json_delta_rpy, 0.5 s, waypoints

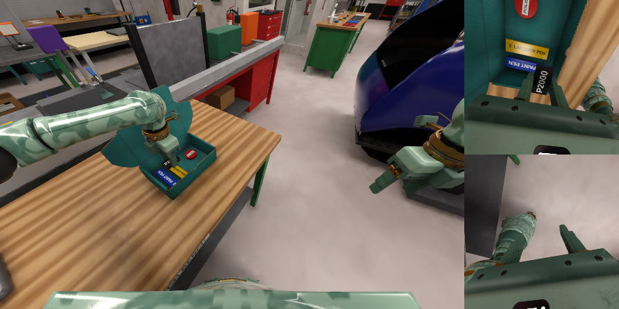R 316 -382 232, 1 -1 -100, -1 -100 1, 70. L 475 216 138, -2 0 -100, -59 -81 1, 31. Base. Head 0 48. Camera 128 0 562, 66 0 -75, 0 -100 0

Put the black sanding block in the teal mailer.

{"right": {"position": {"x": 0.0, "y": 0.0, "z": -0.1}, "rotation": {"roll": 0.1, "pitch": 0.0, "yaw": 0.0}}, "left": {"position": {"x": 114.6, "y": -74.1, "z": -28.9}, "rotation": {"roll": -0.2, "pitch": -0.7, "yaw": 0.1}, "grip": 0.22}, "base": {"forward": 0.3, "left": 0.1, "turn_left": 0.0}}
